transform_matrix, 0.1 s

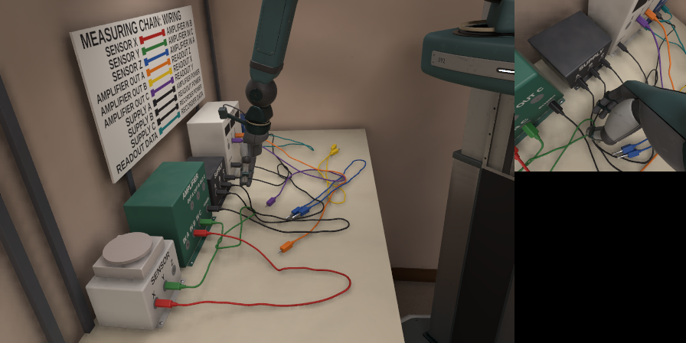R 445 -348 103, 42 40 -81, -33 -77 -55, 25, tips 15 27 124, 24 66 125, 6 67 125. Base. Camera 751 503 567, -34 -83 -44, -91 41 -9
matrix: 0.847 -0.326 0.419 0.445 -0.495 -0.771 0.400 -0.348 0.193 -0.547 -0.815 0.103; gripper: 0.025; thumb: 0.015 0.027 0.124; index: 0.024 0.066 0.125; middle: 0.006 0.067 0.125
base: 0.000 0.000 0.000

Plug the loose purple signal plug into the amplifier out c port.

matrix: 0.926 -0.135 0.353 0.419 -0.272 -0.887 0.373 -0.356 0.263 -0.441 -0.858 0.104
